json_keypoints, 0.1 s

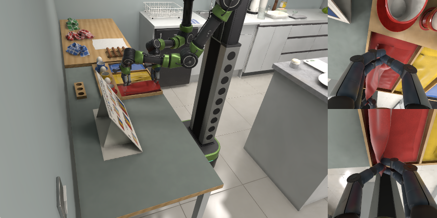R 356 -10 888, 0 2 -100, 1 -100 -2, 0, tips 0 -5 141, 12 6 144, -12 6 144. L 561 -16 887, 0 2 -100, 17 -99 -2, 0, tips 0 3 141, 12 -1 143, -12 -3 144. Base. Camera 875 1280 1685, -34 -73 -60, -93 37 8
{"right": {"points": [356.8, -12.2, 1008.0, 356.4, 0.3, 888.2, 356.5, -19.6, 887.8], "thumb": [0.0, -5.1, 141.5], "index": [11.5, 5.5, 143.7], "middle": [-11.5, 6.0, 144.1]}, "left": {"points": [562.0, -17.9, 1006.6, 563.1, -25.5, 886.4, 559.8, -5.8, 886.8], "thumb": [0.0, 3.4, 141.3], "index": [11.5, -1.0, 143.1], "middle": [-11.5, -2.6, 143.9]}, "base": [0.0, 0.0, 0.000]}

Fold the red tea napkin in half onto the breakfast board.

{"right": {"points": [356.8, -31.9, 1003.3, 356.2, -16.4, 883.9, 356.3, -36.4, 883.0], "thumb": [0.0, 9.9, 132.5], "index": [11.5, -7.3, 137.6], "middle": [-11.5, -7.2, 138.1]}, "left": {"points": [564.1, -37.8, 1003.4, 564.4, -42.3, 883.1, 561.0, -22.6, 884.0], "thumb": [0.0, -11.2, 133.1], "index": [11.5, 9.1, 137.6], "middle": [-11.5, 9.5, 137.1]}, "base": [-0.1, 0.0, -0.001]}
